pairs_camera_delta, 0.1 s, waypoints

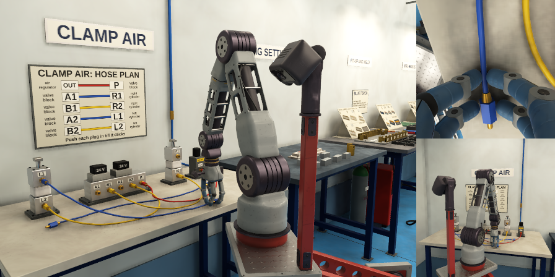R 17 251 1374, 3 99 17, -55 -13 83, 3, tips 18 -11 148, 18 9 148, -18 19 147, -18 -15 147. Base. Camera 474, -1 -99 -15

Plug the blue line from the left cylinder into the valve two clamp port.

position x=+0 y=+2 z=+0 rotation rx=+0.0 ry=+0.0 rz=-0.2 grip=-3 thumb thumb_x=+0 thumb_y=+37 thumb_z=-25 index index_x=+0 index_y=-49 index_z=-40 middle middle_x=+0 middle_y=-49 middle_z=-33 ring ring_x=+0 ring_y=+48 ring_z=-35 | base forward=+0 left=+0 turn_left=+0.0
